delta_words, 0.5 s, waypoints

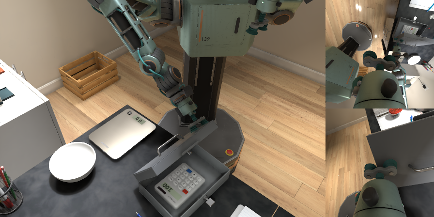R 121 646 599, 54 61 -58, -73 0 -68, 0. L 261 353 698, -12 99 1, -75 -8 -66, 40. Camera 794, 0 68 73, 100 0 0

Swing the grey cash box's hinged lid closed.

R right 22 down 15 near 26 tipaway 17 tipleft 15 L right 0
